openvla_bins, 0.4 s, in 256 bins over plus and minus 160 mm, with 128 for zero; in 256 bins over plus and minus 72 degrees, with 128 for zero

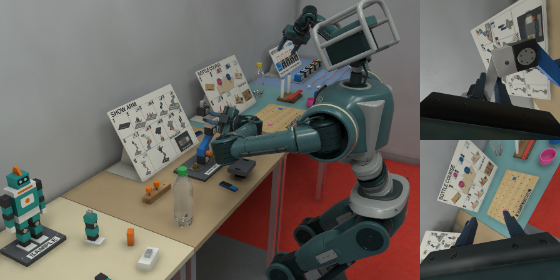R 347 -408 1979, -33 54 77, 95 20 26, 58. L -11 -93 1757, -86 -22 46, -28 96 -8, 20. Base. Camera 861, 0 -91 -42

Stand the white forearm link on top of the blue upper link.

128 128 128 128 128 128 133 129 129 128 128 128 128 80 128 128 128
